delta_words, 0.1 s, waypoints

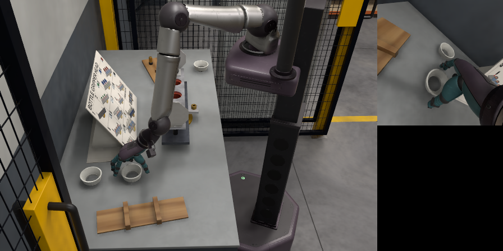R -209 1004 957, 0 100 0, -100 0 -5, 96, tips 15 -11 123, 24 106 124, 6 106 125, -10 40 66, -21 39 59. Base. Camera 1033, 0 63 77, 100 0 0

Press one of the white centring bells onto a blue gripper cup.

R right 0 close 20t500517501i500489501m500490500r500500500l500500500 B499500500
